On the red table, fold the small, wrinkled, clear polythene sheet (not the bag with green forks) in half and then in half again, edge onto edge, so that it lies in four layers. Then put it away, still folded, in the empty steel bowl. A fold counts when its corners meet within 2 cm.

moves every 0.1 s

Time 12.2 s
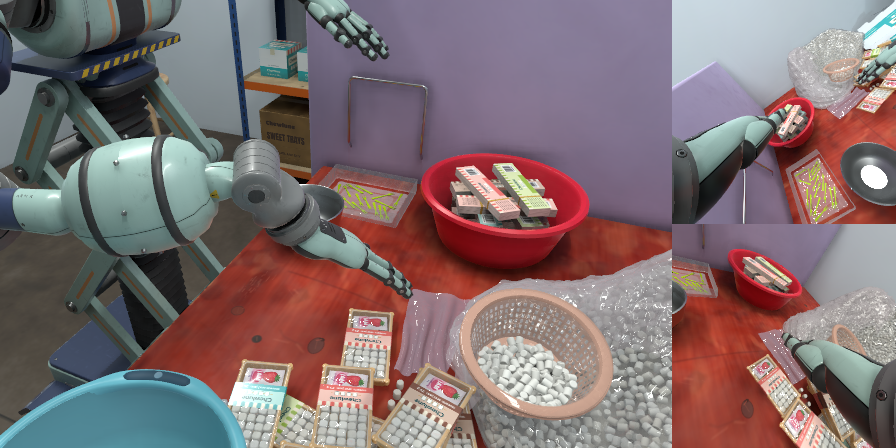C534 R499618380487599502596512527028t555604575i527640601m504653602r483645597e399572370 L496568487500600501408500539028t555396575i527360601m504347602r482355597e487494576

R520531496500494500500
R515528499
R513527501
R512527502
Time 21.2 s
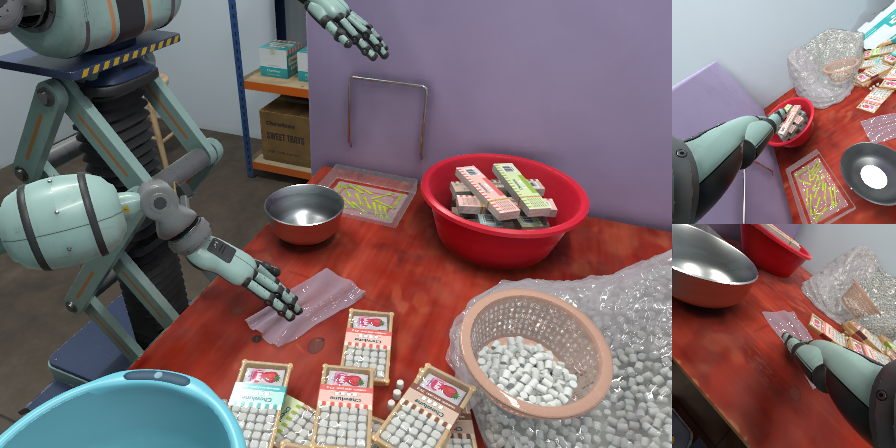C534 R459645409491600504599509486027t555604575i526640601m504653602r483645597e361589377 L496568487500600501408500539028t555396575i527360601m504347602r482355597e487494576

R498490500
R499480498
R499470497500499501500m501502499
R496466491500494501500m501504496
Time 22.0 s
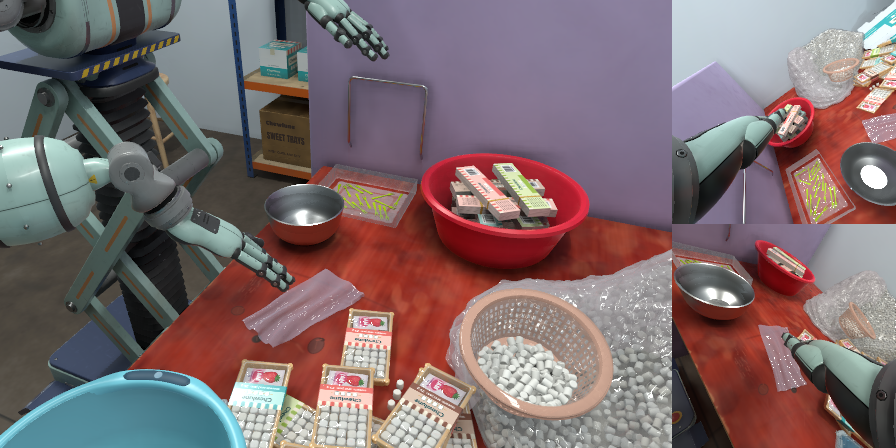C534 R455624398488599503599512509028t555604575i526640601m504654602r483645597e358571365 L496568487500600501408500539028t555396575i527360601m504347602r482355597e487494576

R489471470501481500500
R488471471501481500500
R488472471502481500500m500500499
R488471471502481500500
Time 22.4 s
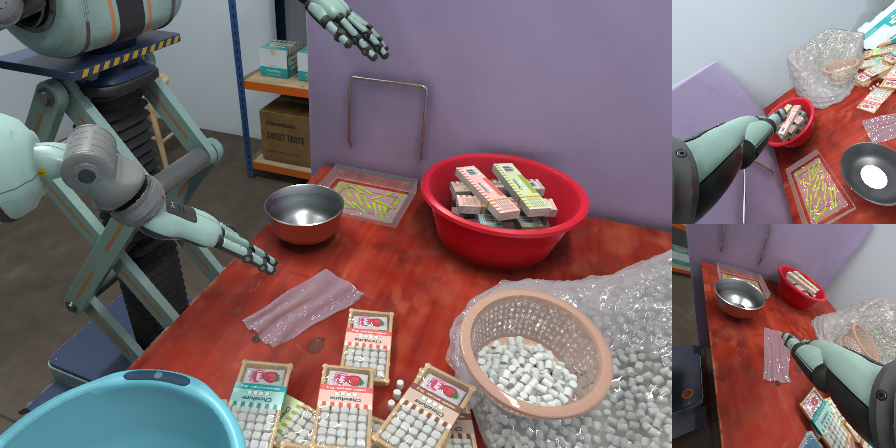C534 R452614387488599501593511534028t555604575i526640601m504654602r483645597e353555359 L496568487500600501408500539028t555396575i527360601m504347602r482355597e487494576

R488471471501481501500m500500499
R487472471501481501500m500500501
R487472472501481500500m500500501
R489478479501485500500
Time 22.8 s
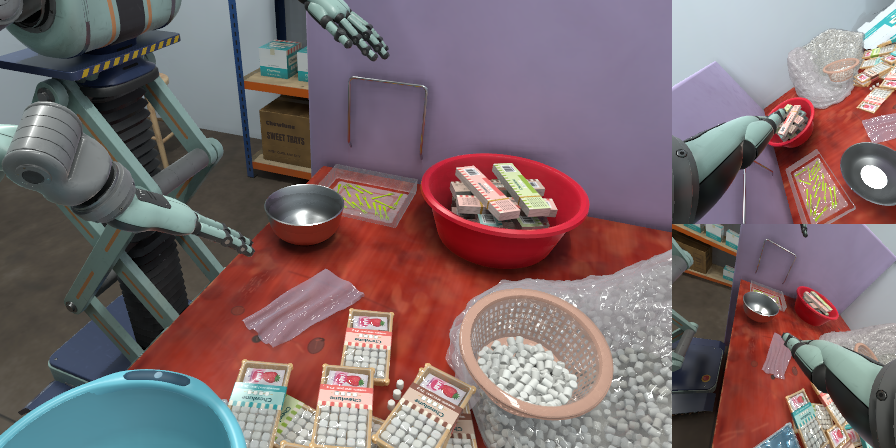C534 R448601374488599499580511559028t555604575i526640601m504654601r483645597e352548358 L496568487500600501408500539028t555396575i527360601m504347602r482355597e487494576

R494489490501492500500m500501498
Rm500502497
Rm500502498
Rm500501498
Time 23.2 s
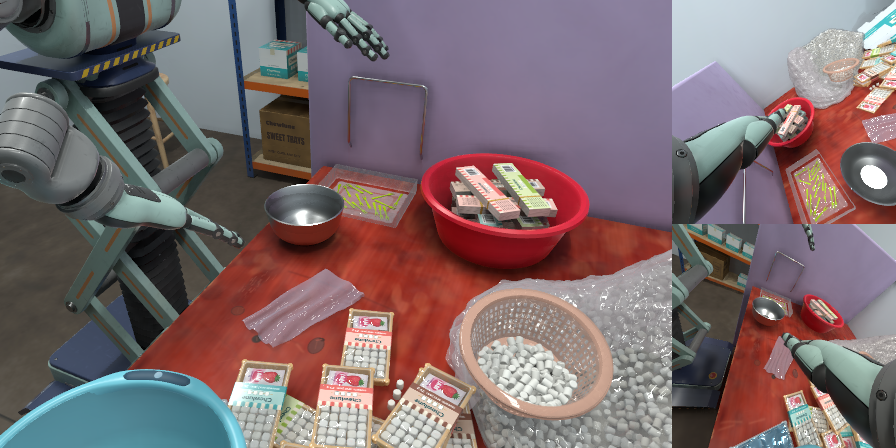C534 R446597369488599499573510567027t555604575i526640601m504653603r483645597e353548358 L496568487500600501408500539028t555396575i527360601m504347602r482355597e487494576

Rm500502497
R497500500m500500499
R496501500
hold
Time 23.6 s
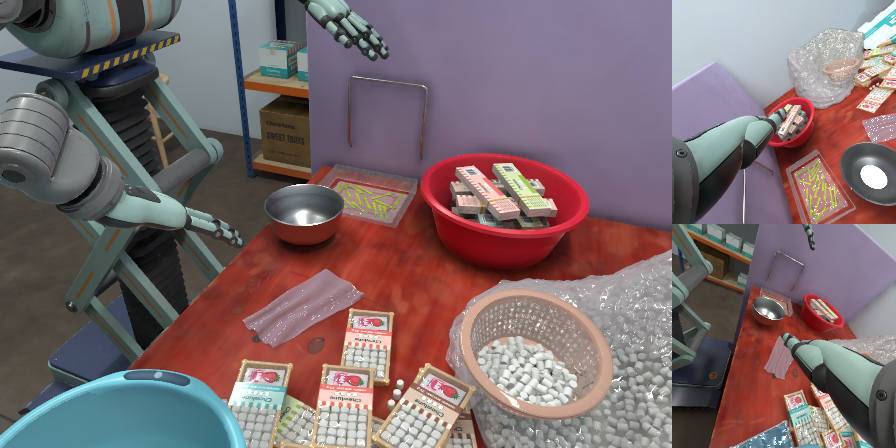C534 R446598369488599499574510567028t555604575i526641601m504653601r483645597e353548358 L496568487500600501408500539028t555396575i527360601m504347602r482355597e487494576

R497500500
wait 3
L500498499501501500500
L503497496502502499500
L506496493504504499500
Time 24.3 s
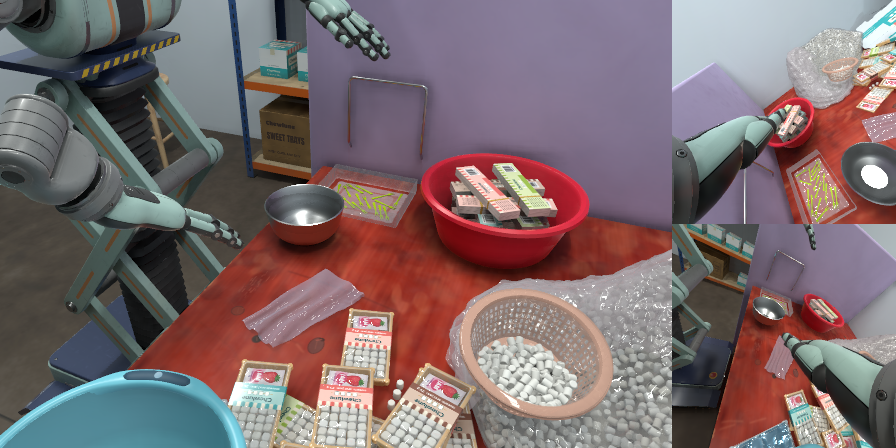C534 R446598369488599499574510567028t555604575i526641601m504653601r483645597e353548358 L497568487500600502409499541028t555396575i527360601m504347602r482355597e487494575

L509495489505505499500
L511493486506506499500e508503481
L513492483507508499500e509504477
L514490479508510499500e509503473
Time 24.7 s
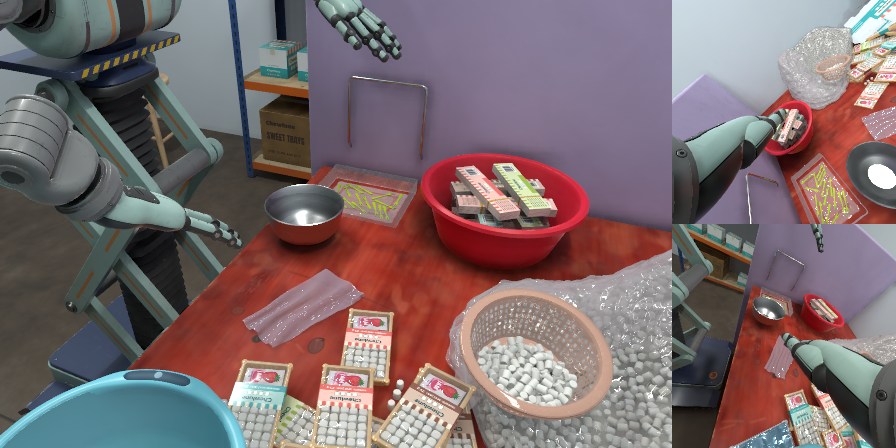C534 R446598369488599499574510567028t555604575i526641601m504653601r483645597e353548358 L503565481502599511413496549028t555396575i527360601m504347602r482355597e489493568

L514489475509512499500e509502469
L513487473509513500500e508503467
L512486470509514500500e507504465
L511486467508516500500e507506463
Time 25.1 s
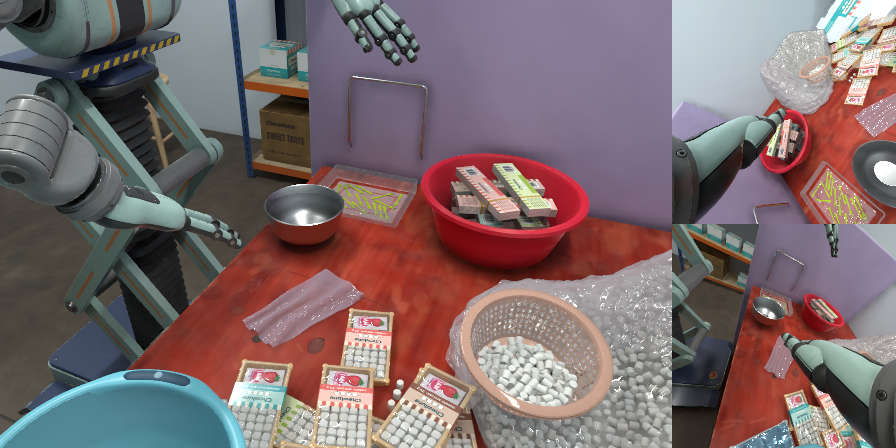C534 R446598369488599499574510567028t555604575i526641601m504653601r483645597e353548358 L509560470506597524424489564028t555396575i527360601m504347602r482355597e491492556

L509485465507517501500
L506484464507518502500
L503485463506519502500
L501485462505520503500
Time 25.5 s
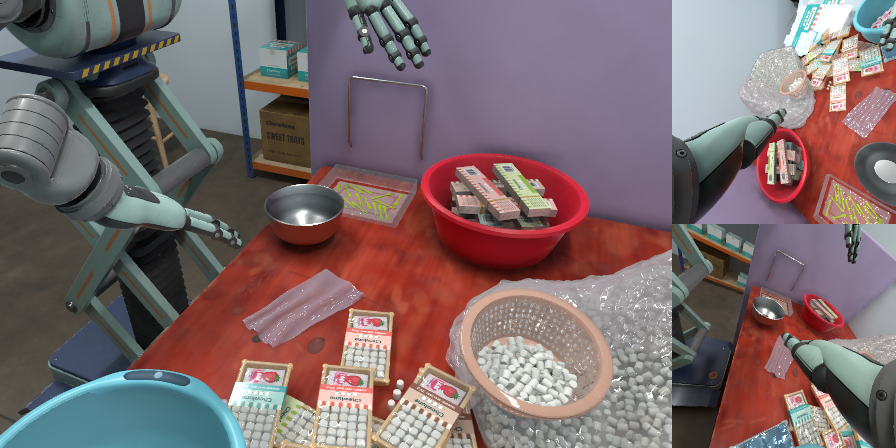C534 R446598369488599499574510567028t555604575i526641601m504653601r483645597e353548358 L513554454511594533443479580028t555396575i527360601m504347602r482355597e492492541

L500486462504520503500
L498487464502519503500
L495488466501519502500e497511464
L494489468500519502500e495510465
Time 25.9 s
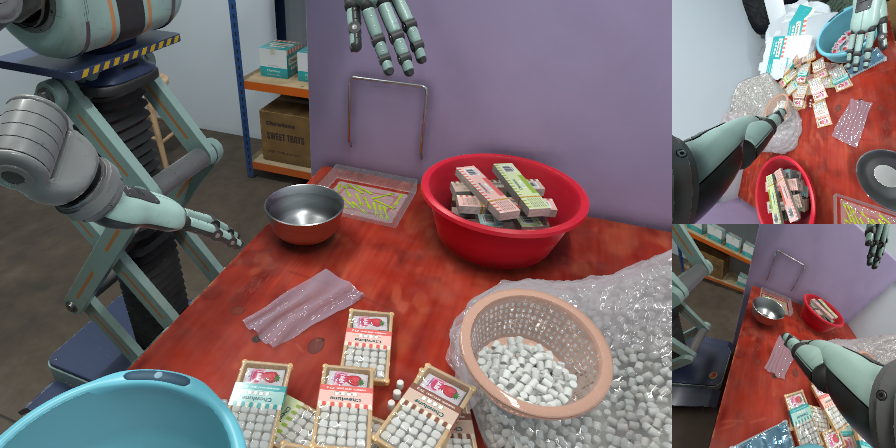C534 R446598369488599499574510567028t555604575i526641601m504653601r483645597e353548358 L513549438516593533470472591028t555396575i527360601m504347602r482355597e491495527

L493489470499518502500e495512467
L493491473498516503500e496514469
L493492477498514502500
L493495481498512501500
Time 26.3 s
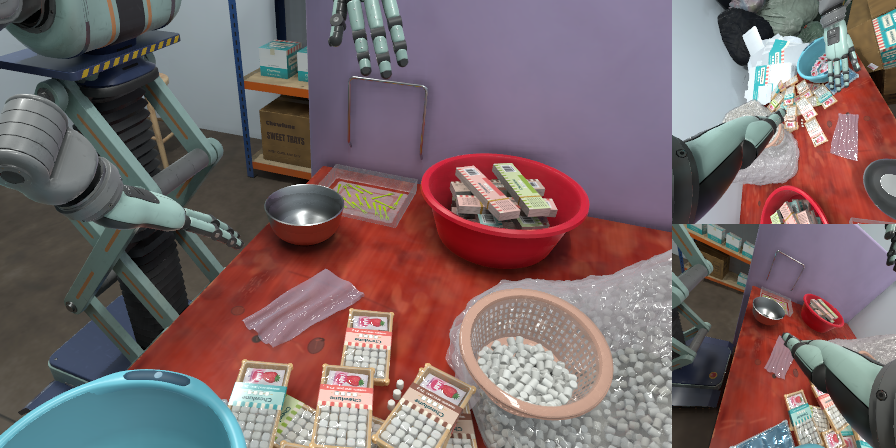C534 R446598369488599499574510567028t555604575i526641601m504653601r483645597e353548358 L511545426519594528492473596028t555396575i527360601m504347602r482355597e488497517

L494496485498509501500
L495496489498507501500
L495497493499505501500
L497498497
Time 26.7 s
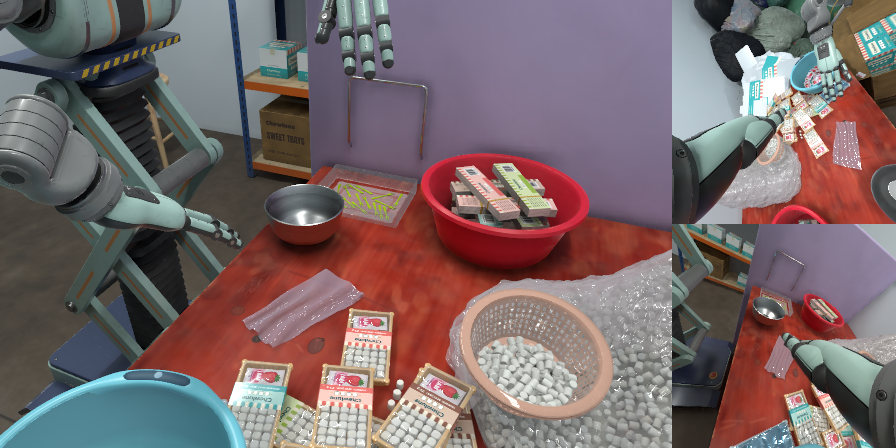C534 R446598369488599499574510567028t555604575i526641601m504653601r483645597e353548358 L510543419521595523505475597028t555396575i527360601m504347602r482355597e487499512

L498499500500501500500
L498499501
hold
hold
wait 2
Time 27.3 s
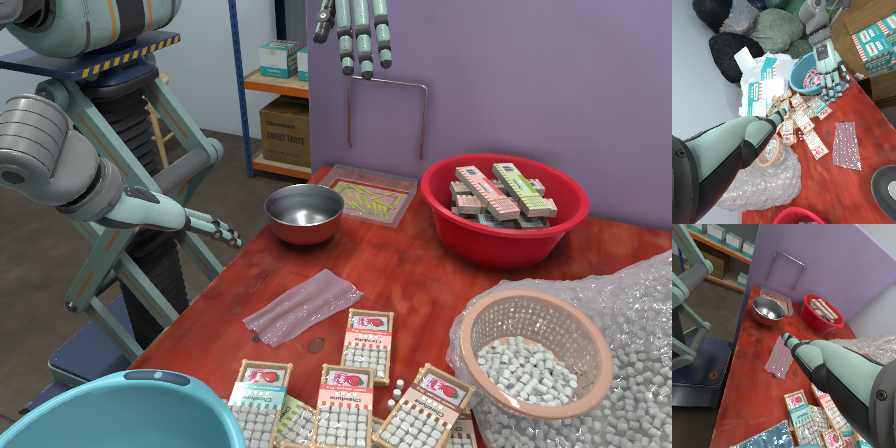C534 R446598369488599499574510567028t555604575i526641601m504653601r483645597e353548358 L510543419521595523506475597028t555396575i527360601m504347602r482355597e487500512

L497499502
hold
hold
hold
L498500501
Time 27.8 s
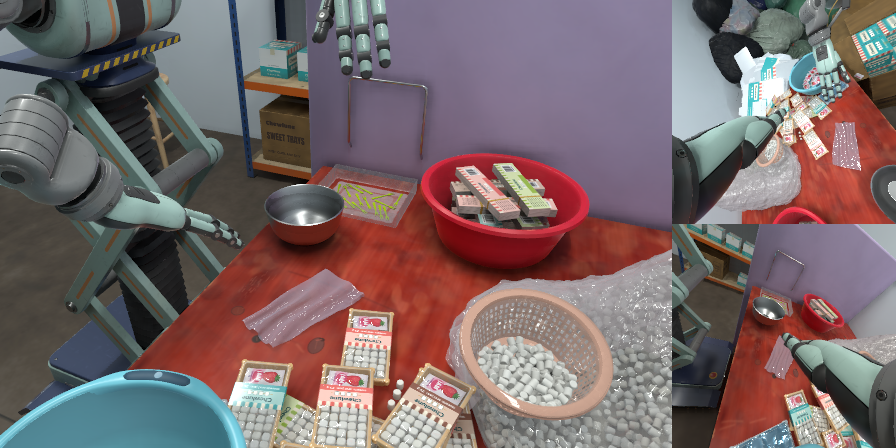C534 R446598369488599499574510567028t555604575i526641601m504653601r483645597e353548358 L509543419521595523506475597028t555396575i527360601m504347602r482355597e487499512

L497503501500503500500
L496509500501506501500
L496516500501509502500e504524488
L496522500502512502500e506534486
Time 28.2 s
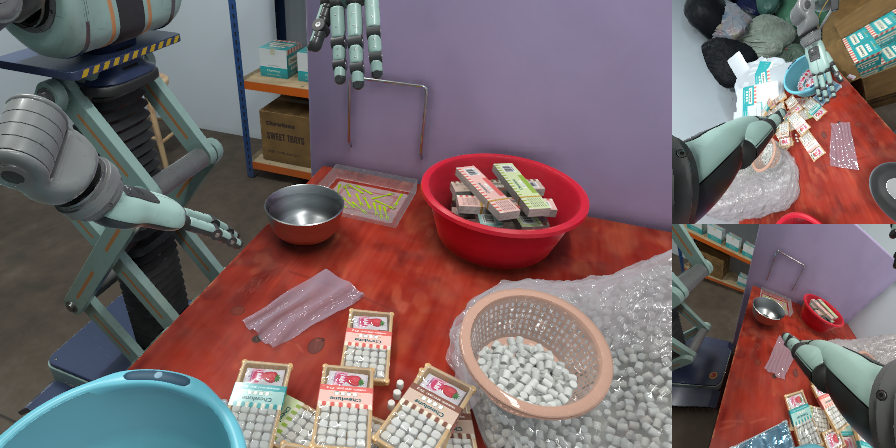C534 R446598369488599499574510567028t555604575i526641601m504653601r483645597e353548358 L509546419521595523512474596028t555396575i527360601m504347602r482355597e488503511

L497527500502515503500e506541485
L497531501502516504500e504544484
L497536503501517504500e503548486
L496538504500518505500e501550486
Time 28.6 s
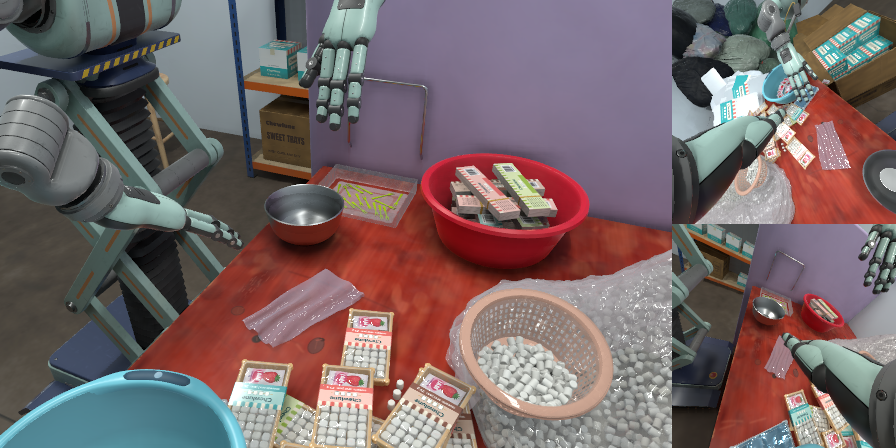C534 R446598369488599499574510567028t555604575i526641601m504653601r483645597e353548358 L508560419521596519538474589028t555396575i527360601m504347602r482355597e492520509

L497540506500518506500e498550486
L497541508500517506500e494548488
L497541510499515506500e493545489
L496537510499513506500e491538491
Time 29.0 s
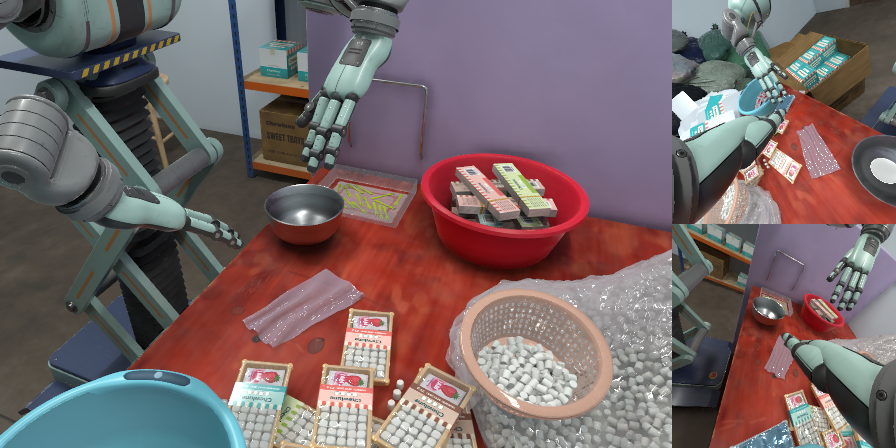C534 R446598369488599499574510567028t555604575i526641601m504653601r483645597e353548358 L507578421517598513561479576028t555396575i527360601m504347602r482355597e492540507

L495533510499511506500e490531491
L495527509499509505500e490523491
L496520507499506503500e491516493
L496512505499503502500e494508493
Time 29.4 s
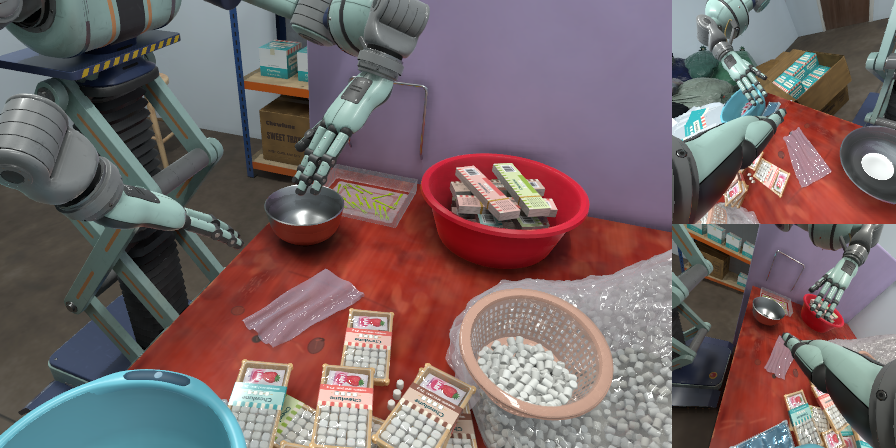C534 R446598369488599499574510567028t555604575i526641601m504653601r483645597e353548358 L506590424511599510572485567028t555396575i527360601m504347602r482355597e490552508

L497505503e495502492
hold
hold
hold
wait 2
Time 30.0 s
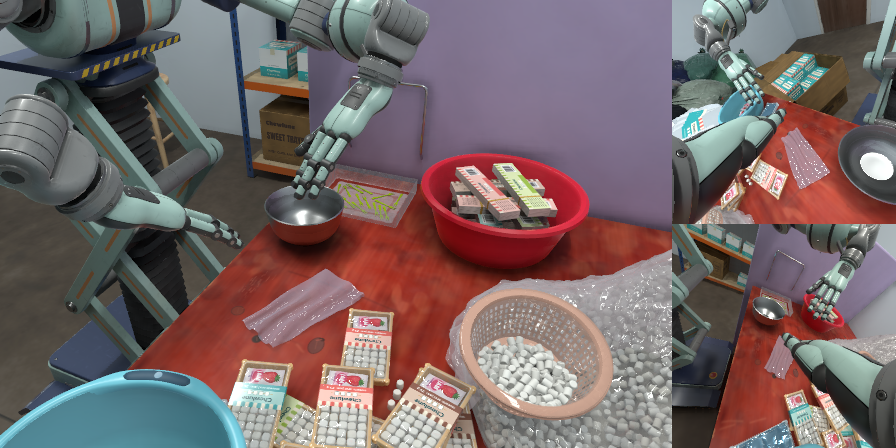C534 R446598369488599499574510567028t555604575i526641601m504653601r483645597e353548358 L506592424510599509573486567028t555396575i527360601m504347602r482355597e489554508

Le494500488
Le490507485
Le487511483
L497500501500501500500e487508483
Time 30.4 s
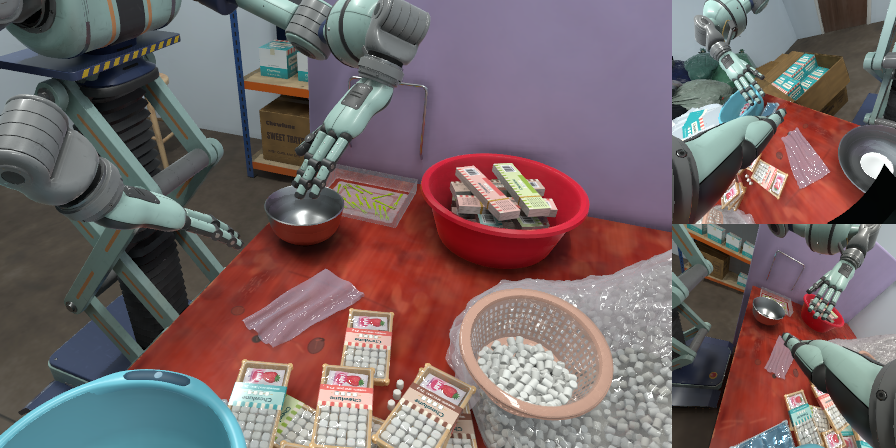C534 R446598369488599499574510567028t555604575i526641601m504653601r483645597e353548358 L506592424510599509573486567028t555396575i527360601m504347602r482355597e487558506

Le487505483
Le487504483
L498499502e487503483
Le488501483
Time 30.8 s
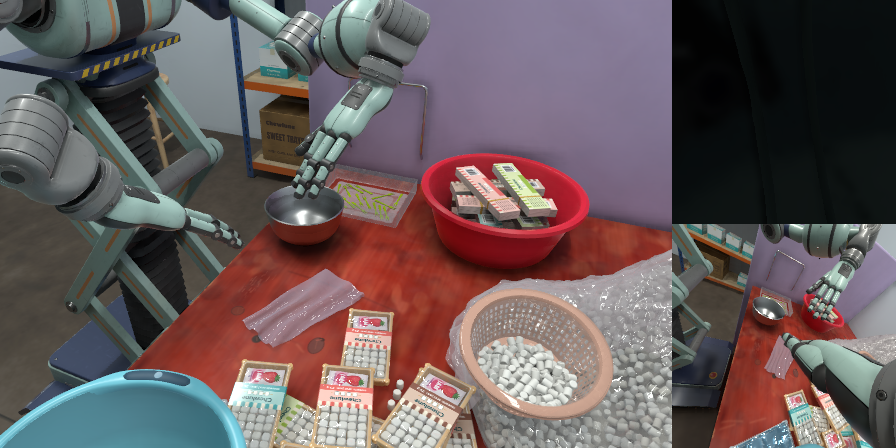C534 R446598369488599499574510567028t555604575i526641601m504653601r483645597e353548358 L506592424510599509574487566028t555396575i527360601m504347602r482355597e482563501

Le489499484
hold
hold
hold
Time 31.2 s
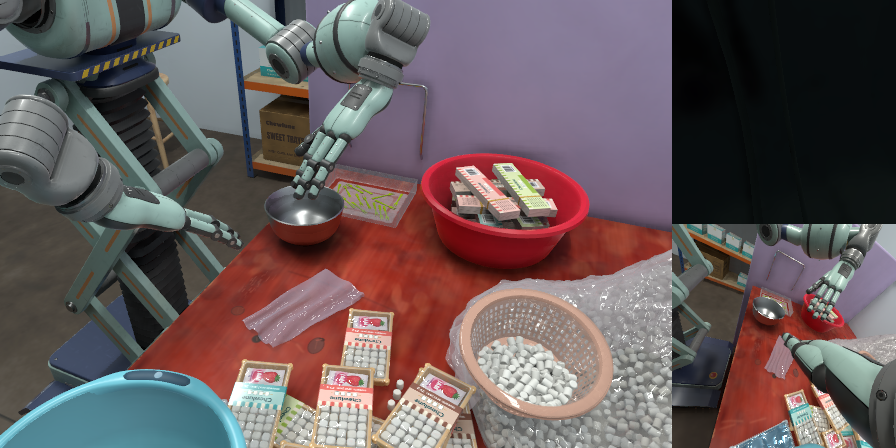C534 R446598369488599499574510567028t555604575i526641601m504653601r483645597e353548358 L506592424510599509574486566028t555396575i527360601m504347602r482355597e479566498

R497500500 L498499502
R497503500e512516500 L498503502e501495495
R497509500e512523500 L498509501e500501495
R498516500e513531500 L497516501e501507495
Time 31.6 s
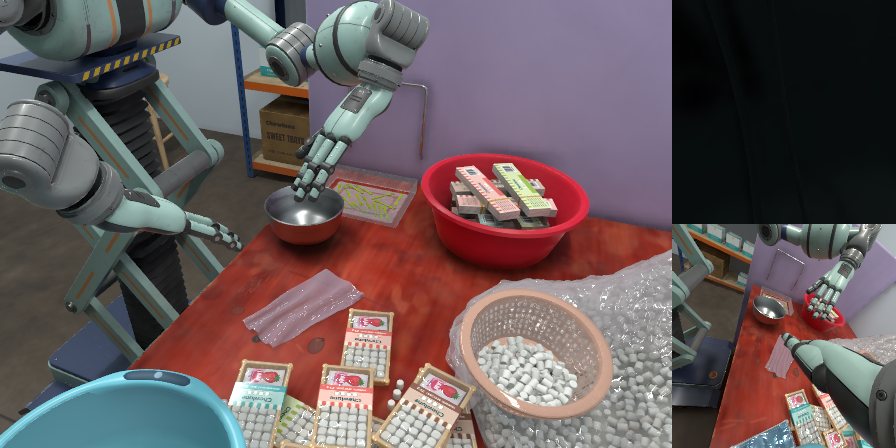C534 R446599369488599499574510567028t555604575i526641601m504653601r483645597e352550358 L506593424510599509574486566028t555396575i527360601m504347602r482355597e478568498

R498522500e512534501 L498521501e501511496
R498525500e512535501 L499524501e501513496
R497524500e512535501 L498523501e501513496
R497521500e512535501 L497520502e501512496
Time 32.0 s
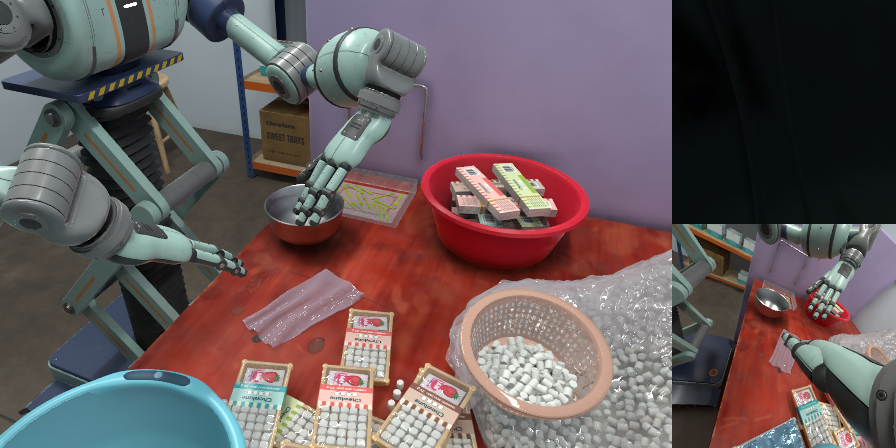C534 R446609369488599499574510567028t555604575i526641601m504653601r483645597e353559358 L506603424510599509574486566028t555396575i527360601m504347602r482355597e478577498

R497519500e512532501 L498518502e501510496
R498518501e512531500 L498517502e501509495
R498517501e511531500 L498517501e502509495
R498519500e511533500 L498519501e502511496
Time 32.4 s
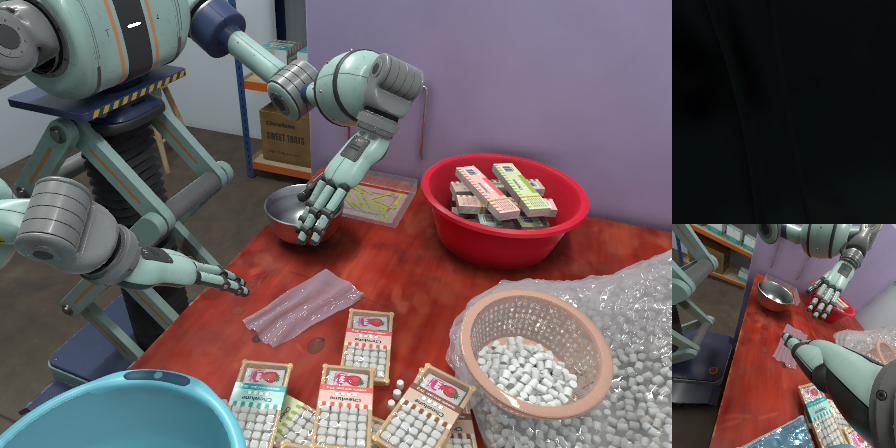C534 R446618369488599499574510567028t555604575i526641601m504653601r483645597e353567358 L506612424510599509574486566028t555396575i527360601m504347602r482355597e478585498

R497520500e511534500 L498520502e502512496
R497520500e511533501 L498520502e501512496
R498518500e511531500 L498517501e501510495
R498518500e511532500 L498517501e501511495
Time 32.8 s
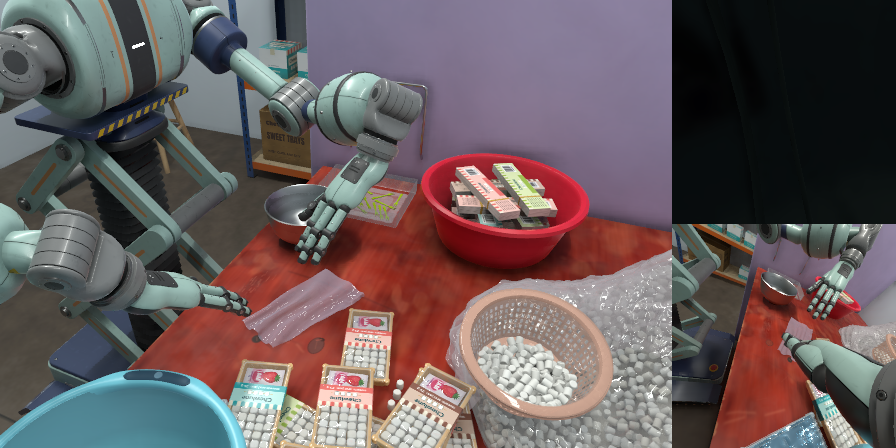C534 R446626369488599499574510567028t555604575i526641601m504653601r483645597e353576358 L506621424510599509574486566028t555396575i527360601m504347602r482355597e478594498

R498519500e511533500 L498519501e501512496
R498518501e511532500 L498517501e502511496
R498513501e511529500 L498511502e502508495
Re511522500 L498505502e502501495
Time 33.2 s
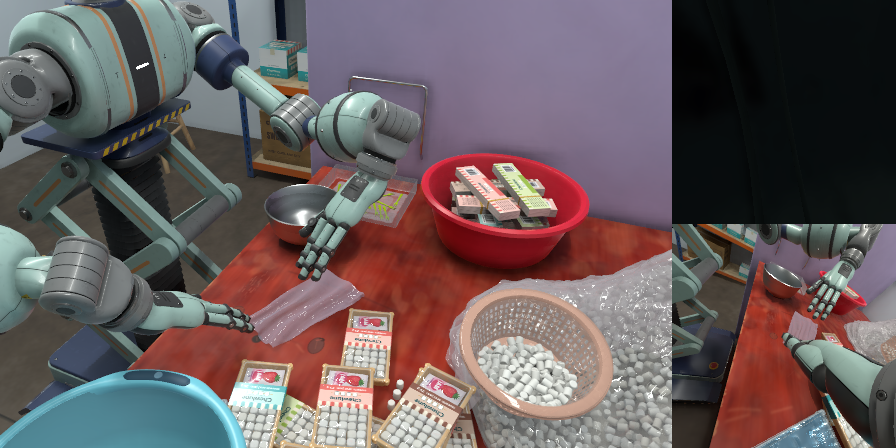C534 R446635369488599499574510567028t555604575i526641601m504653601r483645597e353585358 L506629424510599509574486566028t555396575i527360601m504347602r482355597e478602498

L498500501
hold
hold
hold
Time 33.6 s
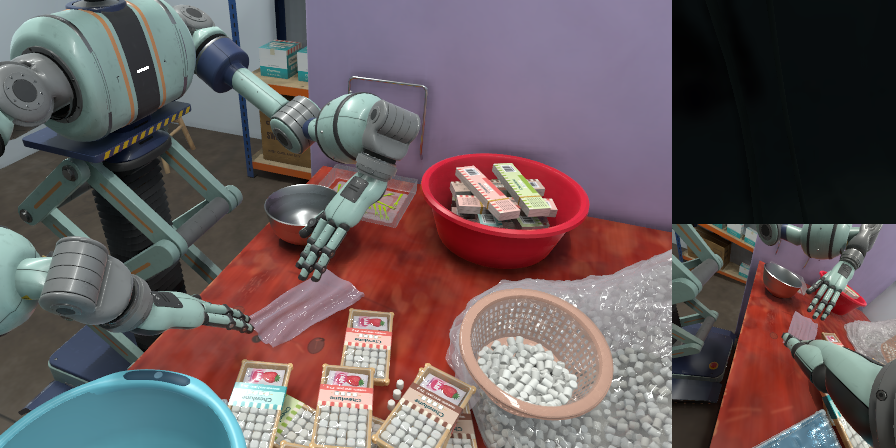C534 R446634369488599499574510567028t555604575i526641601m504653601r483645597e353586358 L506629424510599509574486566028t555396575i527360601m504347602r482355597e479602498

R497508500500500499500 L499512503500499502500e502495500
R496514499501499497500 L499523504500498504500e504497504
R495516499501499497500 L499527505500498505500e505497504
R495516500501499497500 L500525505500499504500e504496502
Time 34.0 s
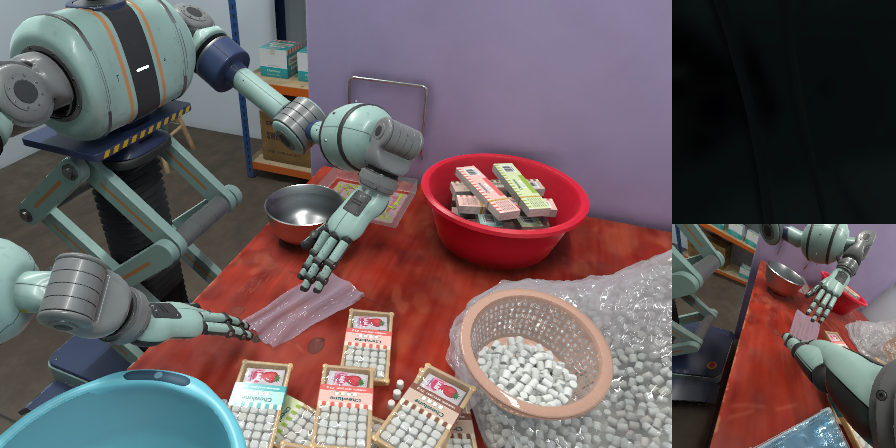C534 R445639369490600499573507568028t555604575i526641601m504653601r483645597e351585358 L506637425505599510573490568028t555396575i527360601m504347602r482355597e480604501

R496515500501499497500 L499519504500499503500e503495499
R497513500 L498513503e502494498
R498509501501500499500 L498509502500500500500e501493496
R499507502 L498508502e501492495
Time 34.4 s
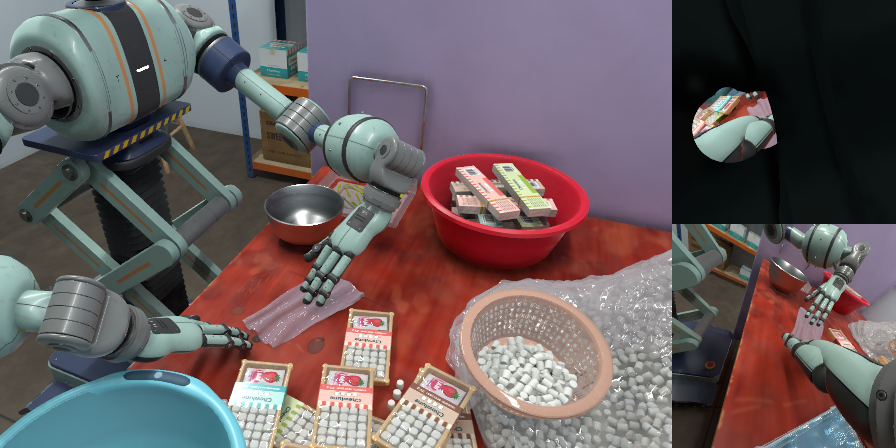C534 R445645369493600501573505568028t555604575i526641601m504653601r483645597e350586359 L506643426502599510572491568028t555396575i527360601m504347602r482355597e481605503

hold
R498501500 L498501501
hold
hold
Lm500502502
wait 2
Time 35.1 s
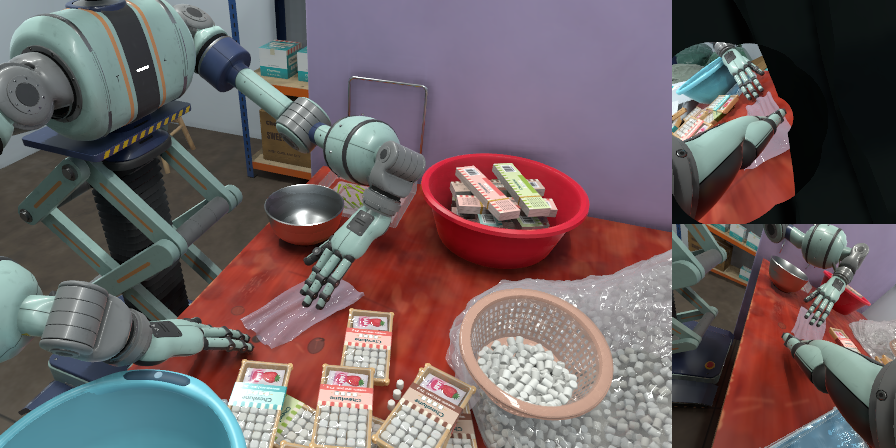C534 R445646369493600501573504568028t555604575i526641601m504653601r483645597e351587359 L506645426502600510573492568028t555396575i527360601m504346601r482355597e481605503

L498501502m500503503
hold
L498501502
L498501502m500503504
L498502502
Lm500504505
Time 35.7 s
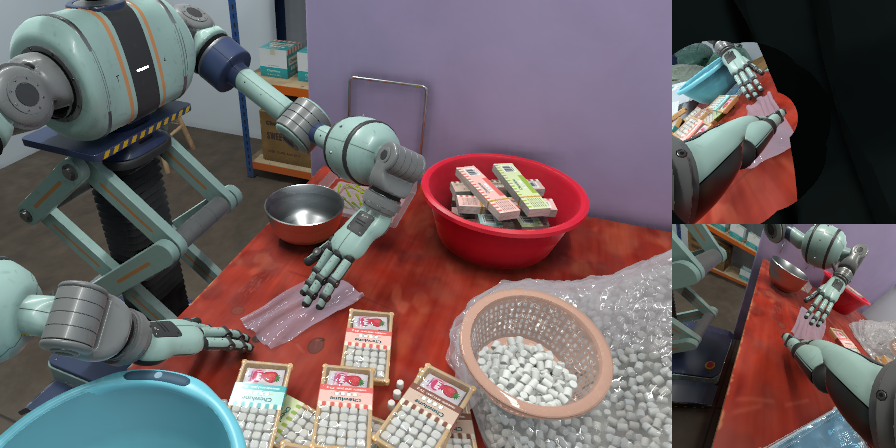C534 R445646369493600501573504568028t555604575i526641601m504653601r483645597e351587359 L506645426502600509573492568029t555396575i527360601m505345600r482355597e481605503

Li500497496
hold
Lm500505506
hold
Lm499506506
Lm499505506
L498502502m499506506
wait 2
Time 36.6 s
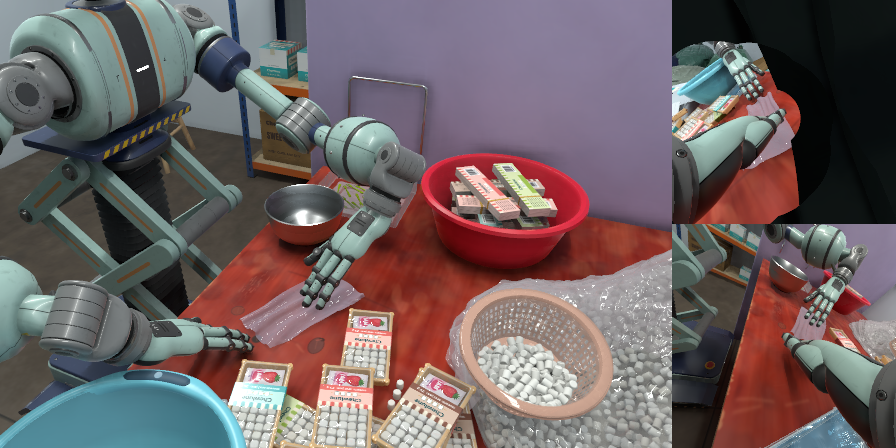C534 R445646369493600501573504568028t555604575i526641601m504653601r483645597e351587359 L506645426502600509573493568028t555396575i526360601m504346601r482355597e481605503

Lm500506507
Lm500507507
hold
Lm499507507
Lm499507508
Lm499506507
R498500502 Lm499507508
R499502504
R500503506
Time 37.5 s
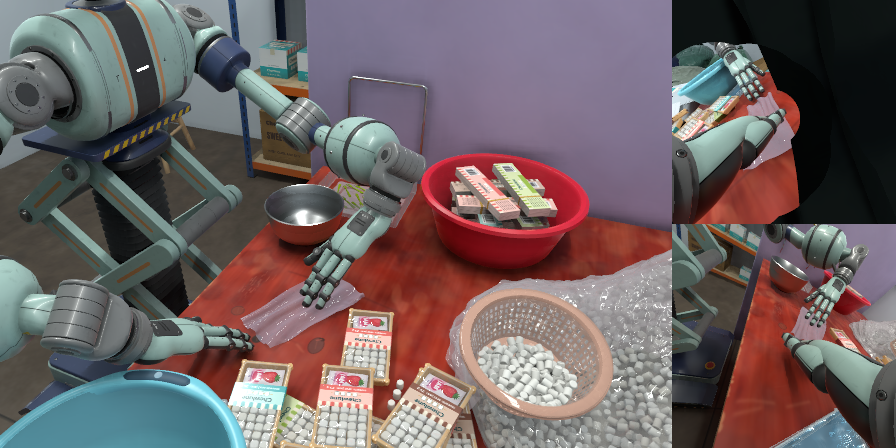C534 R445646370493600501573504568028t555604575i526641601m504653601r483645597e351587359 L506645426502600508573493568028t555396575i526360601m504346602r482355597e481605503

R501502506m500499501
R502501505
R502500504
R502501504m500498502
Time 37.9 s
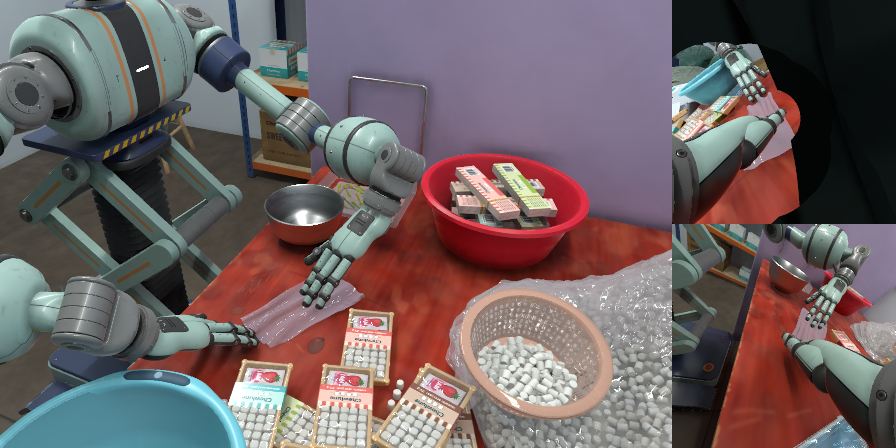C534 R446647373493600501573504568028t555604575i526641601m504654601r483645597e352589359 L506645426501600508573493568028t555396575i526360601m504346602r482355597e481605503

R503501504m500498503
R503500504m500499502
R502500504m500498503 Lm500507508
R502501504m500499502
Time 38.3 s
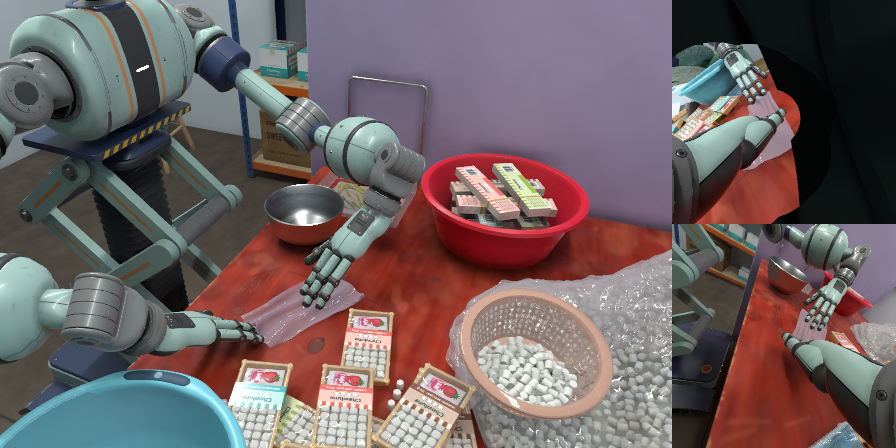C534 R448647374494600502573504568028t555604575i526641601m505654602r483645597e353591359 L506645426501600508573493568028t555396575i526360601m504346602r482355597e481605503

R503501504
R502501503 Lm500506506
Rm499496505
Rm499495505
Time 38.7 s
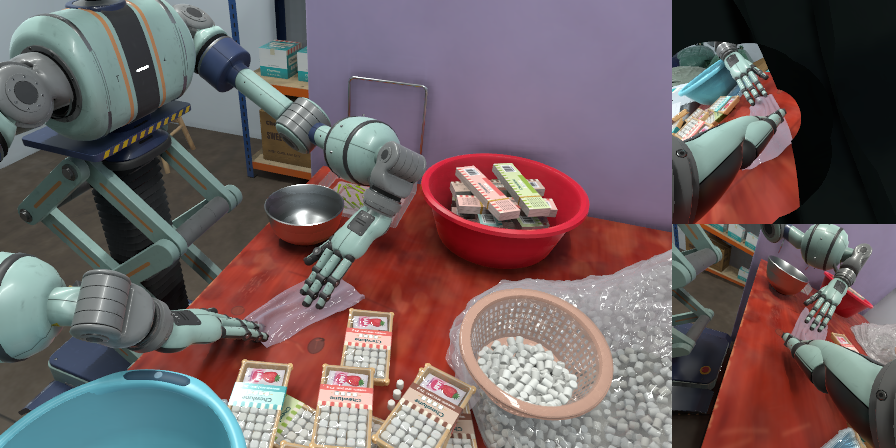C534 R450647375494600502573504569028t555604575i526641601m505654601r483645597e354592359 L506645426501600508573493568028t555396575i526360601m505347602r482355597e481605503

Lm499507507
Rm499496503
Rm500499500
R498499499
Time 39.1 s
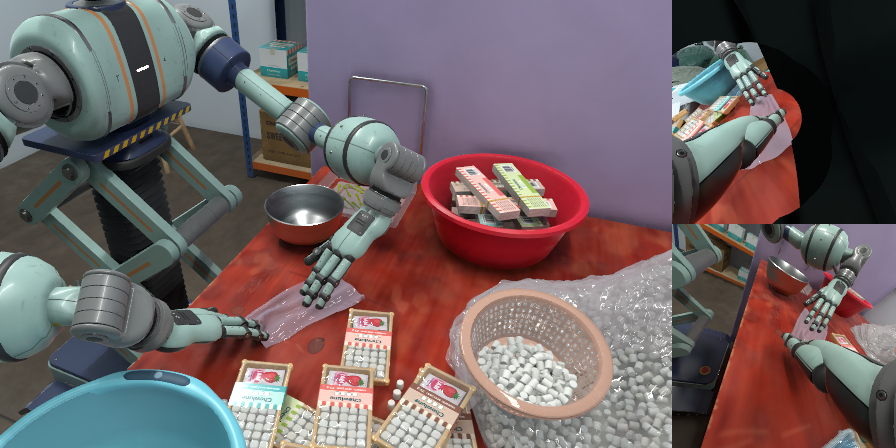C534 R450647376494600502573503569028t555604575i526641601m504653602r483645597e354592359 L506645426501600508573493568028t555396575i526360601m504346602r482355597e481605503

R498496500m500498502
R499492500m500499501
R499491500m500500501
R499493500m500501499
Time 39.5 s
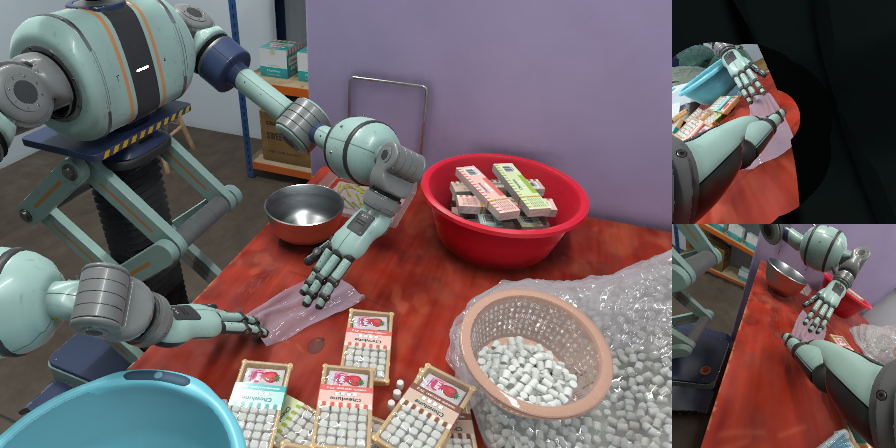C534 R450644376493600501573504569027t555604575i526641601m504653602r483645597e355591359 L506645426501600508573493568028t555396575i526360601m504347602r482355597e481605503

hold
R498499500
hold
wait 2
Ri499496504r501492508 Lm500507508
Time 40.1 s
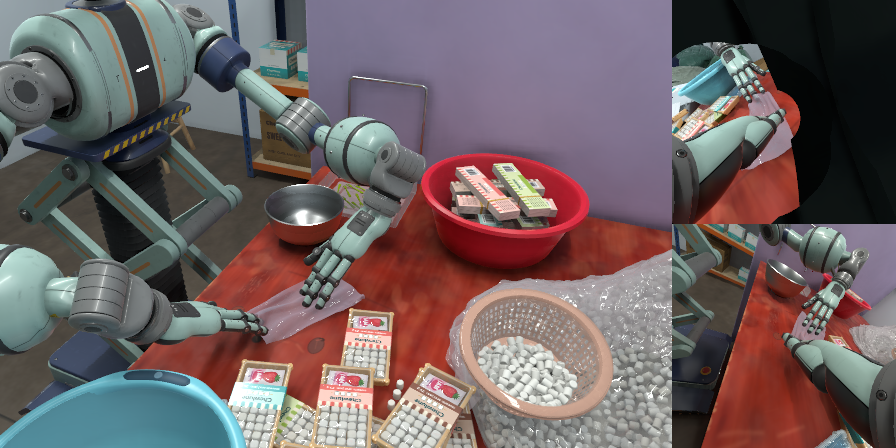C534 R450644376493600501573504569028t555604575i526640601m504653602r483645598e355591359 L506645426501600508573493568028t555396575i526360601m504347602r482355597e481605503

Ri499494506r502489511
Rr501490509
Rr501494505 Lm500507507
Ri500501499 Lm499506506
hold
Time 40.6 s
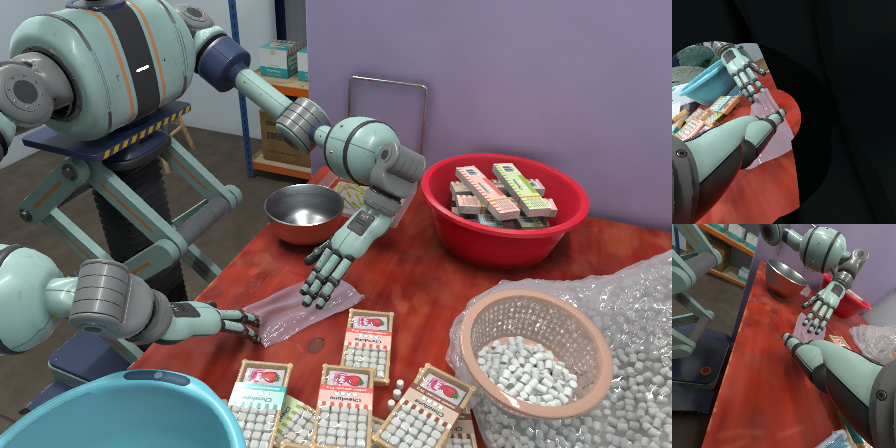C534 R450644376493600501573504569024t555604575i525632609m504653602r484632609e355591359 L506645426501600508573493568028t555396575i526360601m504346602r482355597e481605503

Lm499507507
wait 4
R499499500
hold
hold
hold
R500496501
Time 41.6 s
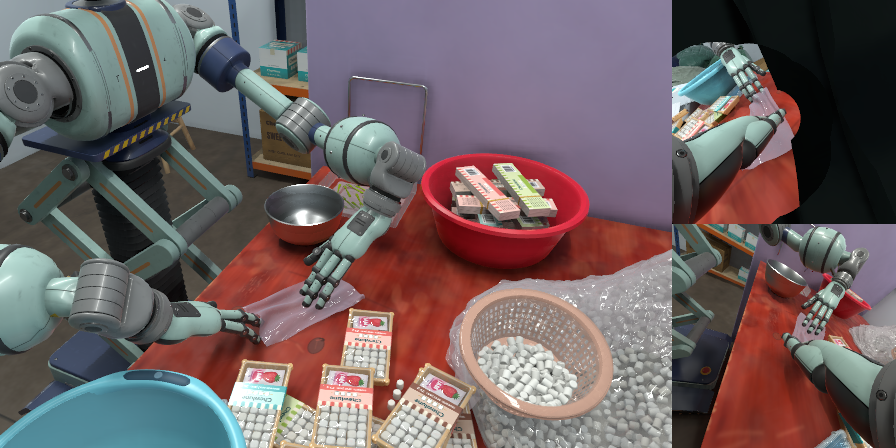C534 R450644376493600501573504569024t555604575i525632609m504653602r485632609e355591359 L506645426501600508573493568028t555396575i526360601m504347602r482355597e481605503

R502492502
R503490503
R504490504i500501499
R505491506
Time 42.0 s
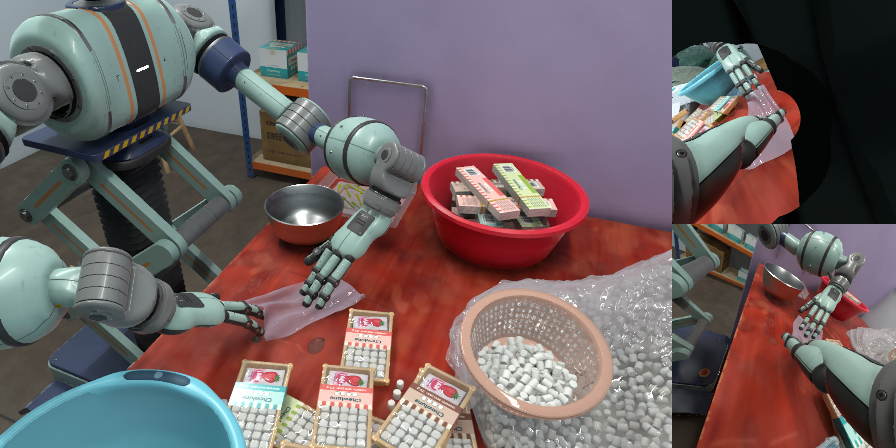C534 R452640377493600501573504569024t555604575i525632609m504653602r485632609e356592359 L506645426501600508573493568028t555396575i526360601m504347602r482355597e481605503

R506492507 Lm500507508
R507493508
R508493509
R509494509
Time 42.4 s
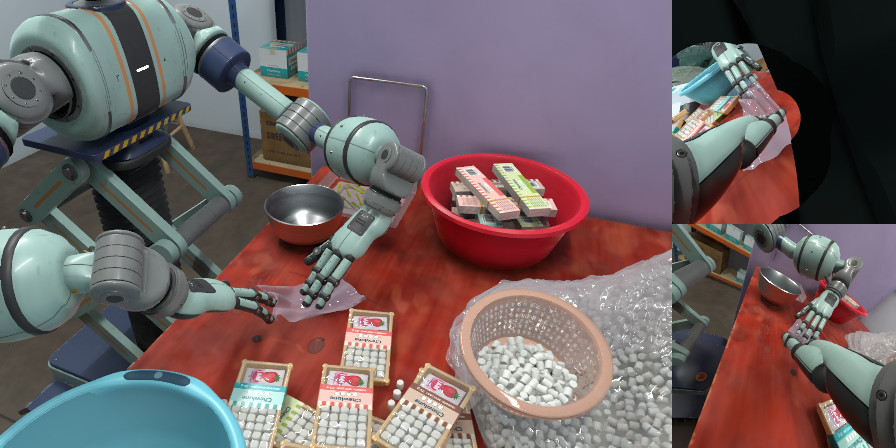C534 R455637380493600501573504569023t555604575i525632609m504653602r485632609e360594359 L506645426501600508573493568028t555396575i526360601m505346602r482355597e481605503

R509495509 Lm499506507
R510497510 Lm499506506
R510497511
R510498511 Lm499507507
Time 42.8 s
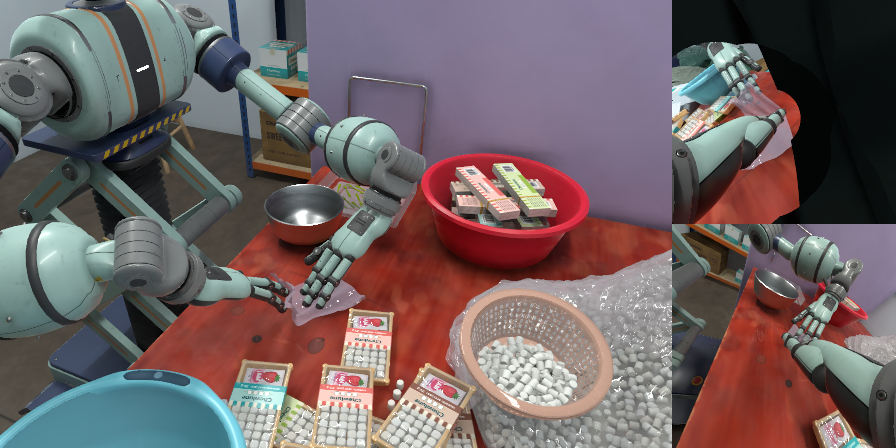C534 R459635384493600501573504569023t555604575i525632609m504653602r485632609e366598359 L506645426501600508573493568028t555396575i526360601m504346602r482355597e481605503

R509498510
R505499506
hold
R499500500
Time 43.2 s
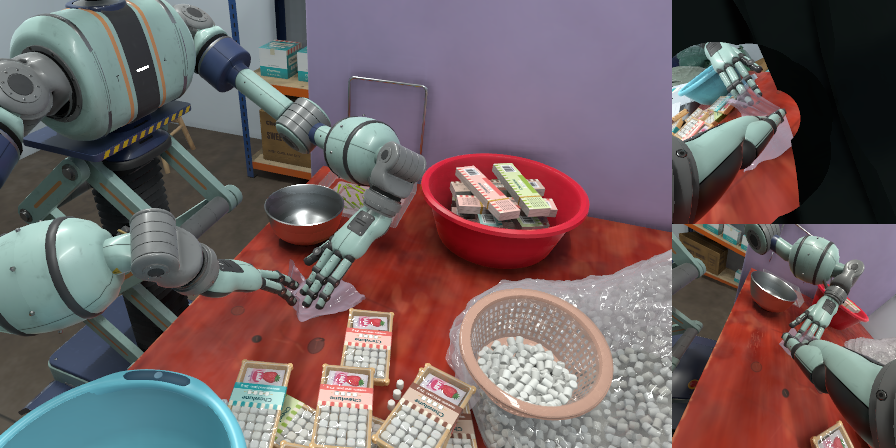C534 R463635387493600501573504569023t555604575i525632609m504653602r485632609e369599360 L506645426501600508573493568028t555396575i526360601m504346602r482355597e481605503

Lm499508507
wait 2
Lm500509508
Lm500508508
Ri501505495r499507494
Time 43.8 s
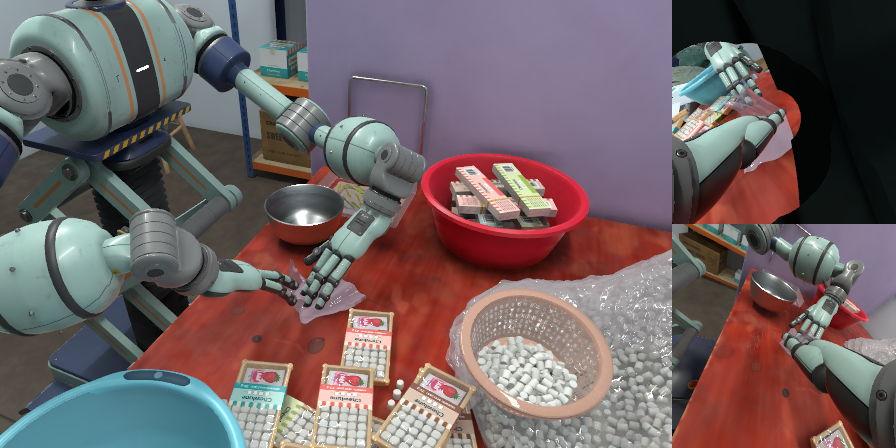C534 R463635387493600501573504569023t555604575i525632609m504653602r485632609e369599360 L506645426501600508573493568027t555396575i526360601m504348602r482355597e481605503

Rr498512488
Ri501505495
Ri501505495
Ri501505495
